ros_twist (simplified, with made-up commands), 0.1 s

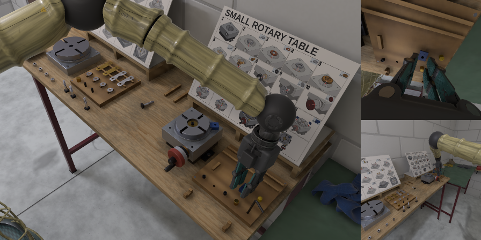R 655 -759 918, -25 3 -97, -12 -99 0, 24. Base. Camera 181 -946 1650, 53 45 -71, 65 -76 0

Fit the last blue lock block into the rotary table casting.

twist: {linear: {x: 0.005, y: -0.007, z: -0.013}, angular: {x: 0.00, y: 0.00, z: 0.00}}
gripper: {position: 0.024}
cmd_vel: {linear: {x: 0.000, y: 0.000}, angular: {z: 0.00}}
